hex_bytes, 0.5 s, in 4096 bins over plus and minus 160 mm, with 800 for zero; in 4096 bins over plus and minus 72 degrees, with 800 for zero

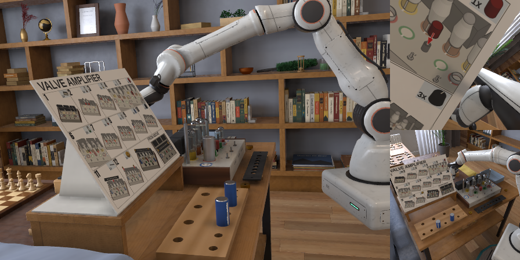R -205 279 1186, -3 100 -7, -95 0 32, 27, tips 20 41 176, 34 90 178, 8 90 178, -14 60 80, -31 60 72. Base. Camera 1178, -1 20 98, 100 6 0

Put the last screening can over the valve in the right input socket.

60280D2FC7F98068C5E7D800800800800800800800800800800800800800800800800800800
